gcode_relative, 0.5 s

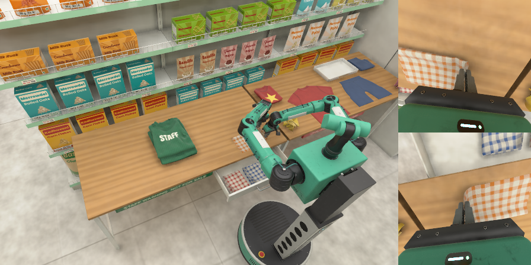R 543 -91 866, 6 6 -100, -1 100 6, 3. L 649 -90 866, -7 7 -99, 0 -100 -7, 5. Base. Camera -305 938 2359, 56 -30 -77, -42 -90 4

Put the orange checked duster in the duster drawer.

T1 G91 G1 X-3.3 Y44.7 Z52.5 A3.8 B-0.5 C0.1 S0.0
T2 G91 G1 X-3.3 Y44.3 Z56.8 A3.9 B-0.2 C-0.3 S2.6
